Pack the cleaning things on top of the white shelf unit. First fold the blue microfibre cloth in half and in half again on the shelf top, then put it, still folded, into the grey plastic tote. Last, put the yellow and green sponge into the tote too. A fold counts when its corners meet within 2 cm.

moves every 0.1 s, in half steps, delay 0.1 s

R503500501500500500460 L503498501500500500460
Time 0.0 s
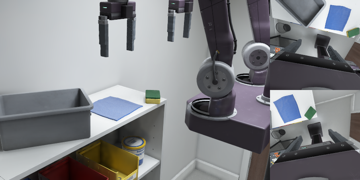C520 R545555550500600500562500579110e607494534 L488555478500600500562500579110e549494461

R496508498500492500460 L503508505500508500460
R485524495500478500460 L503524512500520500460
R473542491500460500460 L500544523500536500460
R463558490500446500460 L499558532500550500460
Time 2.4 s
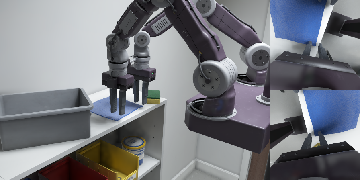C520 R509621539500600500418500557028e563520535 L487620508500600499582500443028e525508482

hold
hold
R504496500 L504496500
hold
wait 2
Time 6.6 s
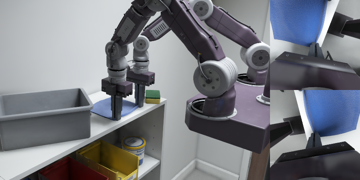C520 R508625540500600500418500557005e562522536 L485625508500600500583500444004e522511484

R470442519506502506500 L474438519
R454440529509500511500 L462438526
R442454539510500512500 L445448537
R432474545510500515500 L435466543
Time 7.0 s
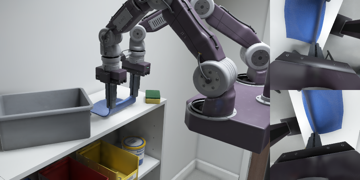C520 R498614545494600505418492557005e562522537 L477613513500600500583499444004e522511484

R429500545511500517500 L429492545
R431518541511500517500 L431516541
R440532536510500515500 L441534537
R451540531507500512500 L450542534
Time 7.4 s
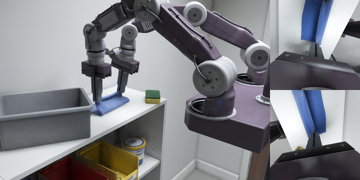C520 R484616554484598511420481556005e556531539 L463615522501600499583498444004e513523490

R464542525505500508500 L465542527501502502500
R476538518503500505500 L477538519
R488522510 L489522509501500502500
R498508504
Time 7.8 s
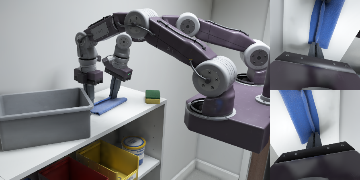C520 R478624558481597514420477556005e552541541 L457623526501600499582499443004e507534493

hold
L504498500
hold
hold
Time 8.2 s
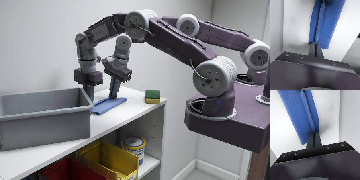C520 R478624558481597514420476556005e552541541 L457623526501600500582499443004e507533493

hold
R504500500 L503498501
R504500500
hold
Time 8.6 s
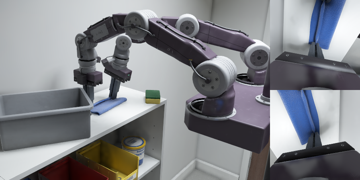C520 R478624558481597514420476556005e552541541 L457623526501600500582499443004e507534493

hold
R503500501500500500518 L503498501500500500518
hold
hold
hold
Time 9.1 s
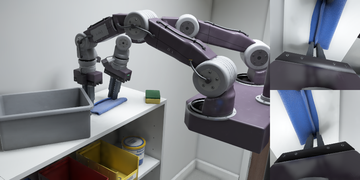C520 R478624558481597514420476556022e552541541 L457623526501600500582499443022e507534493

R508486502 L503484498
R513456506 L505460497
R535430511499500498500 L514446503501486502500
R572420516497500495500 L527452516502464503500
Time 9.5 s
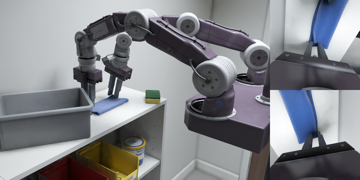C520 R479618559481597514420477556023e555534541 L457618526501600500583499444022e509530492

R605428524496500493500 L540464529500446504500
R622444532493500493500 L545478538500436504500
R625454537494500490500 L544486543501434506500
R624458536494500490500 L540492545503432505500
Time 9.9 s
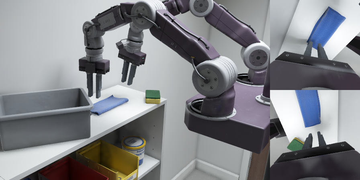C520 R500605564484598510419481556023e570514544 L464611532497600500598503480022e515524495

R623456534494500490500 L539496547503432505500
R622454529494500490500 L539500544503432505500
R623454531494500487500 L539508544501432506500
R625454537494500487500 L540516548503432505500
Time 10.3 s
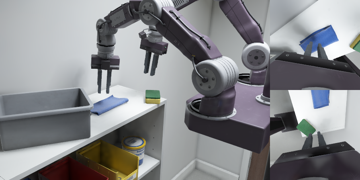C520 R524596571490599506418488557023e588502545 L472611542493600499596507529022e521523500

R624454540495500489500 L538524554503432505500
R619458536494500490500 L537530559503432505500
R604464529494500490500 L533528553503442505500
R580470523496500490500 L527520540503456505500
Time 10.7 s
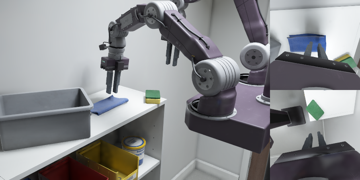C520 R549587579496600501418496557023e602496544 L480617553490599496571510570022e524530508

R552478515 L517510523502472503500
R525490506500500496500 L507504507
hold
L501500497502500499500
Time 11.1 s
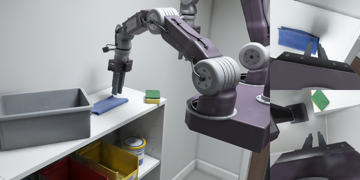C520 R558584582499600500418499557023e605495543 L483619558488599495558511581022e525533511

hold
hold
hold
R501496497 L502498496
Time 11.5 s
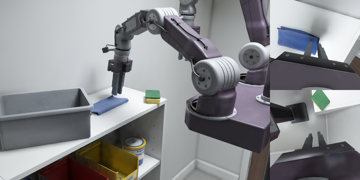C520 R558584582500600500418500557023e605495543 L483619558489599495558510581022e525533510

R500496496 L501498494
R500496496 L500498496
hold
hold
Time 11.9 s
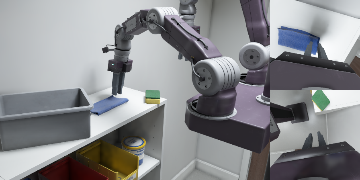C520 R557584581499600500418500557023e605495543 L482619557489599495558510581022e525532510

hold
L506512499500502500512
L509528499500504500500
L507534500
L504528500
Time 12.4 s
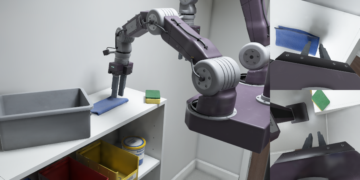C520 R558584581499600500418500557023e605495543 L483624558489599495559510580034e525534511

L502516499
hold
hold
hold
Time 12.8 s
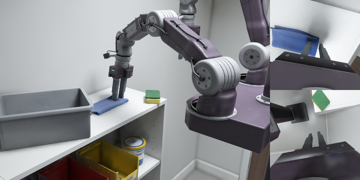C520 R558584581499600500418500557023e605495543 L483626558489599495559510580035e525535512

L501502497
L501500497502500499496
hold
hold
L501502497500500500496
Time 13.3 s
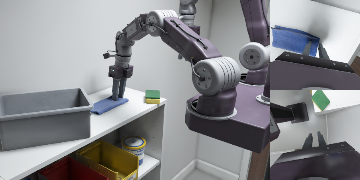C520 R558584581499600500418500557023e605495543 L483626558489599496559510580031e525535511

L501504497
L502504499500500500496
hold
L503504498500500500496
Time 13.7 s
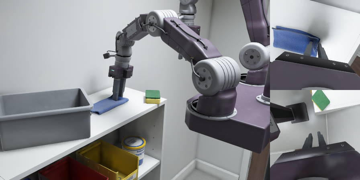C520 R558584581499600500418500557023e605495543 L483626558489599496559510580023e525535512

hold
L502506499502500499496
hold
L503504498502500499496
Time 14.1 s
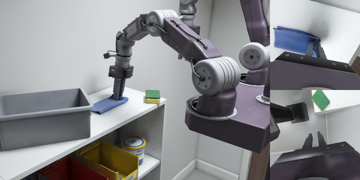C520 R558584581499600500418500557023e605495543 L483626558488599496559510580017e525535511

hold
L502506499499498498496
hold
L502504499502500499497
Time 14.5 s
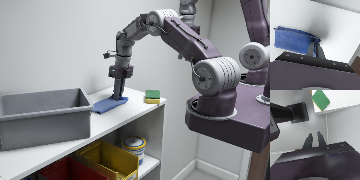C520 R558584581499600500418500557023e605495543 L483626557489599495559511580012e525535512

hold
hold
hold
L502506499500500500497
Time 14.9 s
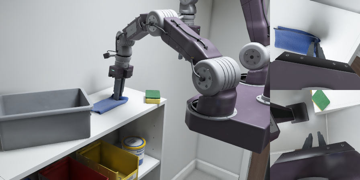C520 R558584581499600500418500557023e605495543 L483625558489599496559510580011e525534511

L502506499500500500506
L502506499500500500506
hold
hold
hold
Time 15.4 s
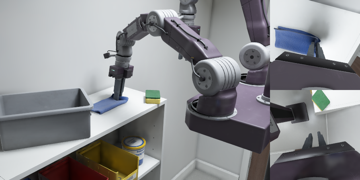C520 R558584581499600500418500557023e605495543 L483625558488599496559511580009e525534512

hold
L511502510
L519498523
L523496528
L520494525502500499506
L514494515
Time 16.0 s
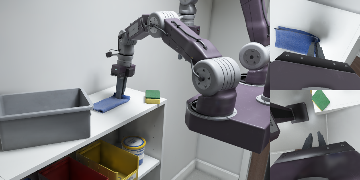C520 R557584582500600500418500557023e605496543 L486625562488599496559511580008e527537514

L508496505500500500506
L503498498
hold
hold
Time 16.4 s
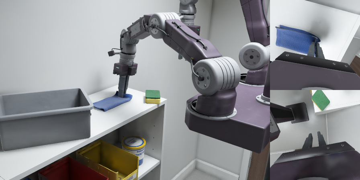C520 R558584581499600500418500557023e605495543 L488624563488599496559510580007e527537514

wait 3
L501500497
hold
L499500498
hold
L501500497
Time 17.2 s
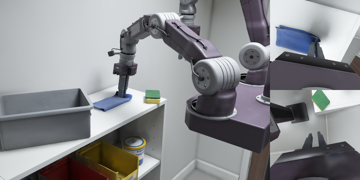C520 R558584582499600500418500557023e605495543 L488624564488599496559510580007e527537514

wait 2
L495476489503500498500
L486454478506500494500
L471440461507498493500
L462440446509498492500
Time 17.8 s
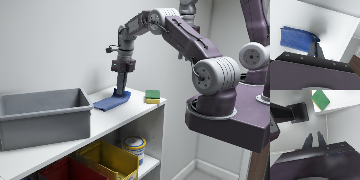C520 R558584582499600500418500557023e605495543 L485617560491600499559506580007e526531510

L454452434507498493500
L450470428506496494500
L448494429503496498500
L449514433
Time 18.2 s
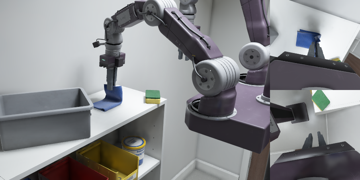C520 R558584581499600500418500557023e605495543 L474611546495600504558499582007e520524500

L453528440500498500500
L461534449
L471538461
L482538471499498503506
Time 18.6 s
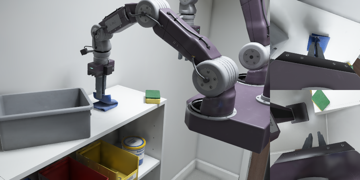C520 R557584581499600500418500557023e605495543 L465618535496600504557499582007e515525495

L492524484
hold
L502498499500500500500
L502498499
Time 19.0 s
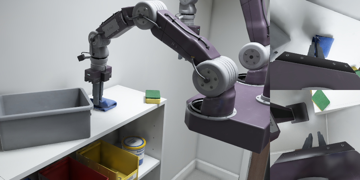C520 R558584581499600500418500557023e605495543 L464621534495600504556499583007e514526495

hold
hold
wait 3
L503498501
hold
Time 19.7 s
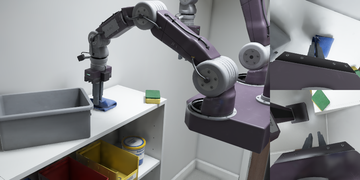C520 R557584581499600500418500557023e605495543 L464621534495600504556499583007e514526495

hold
hold
L504490507
L507486512
L506496513
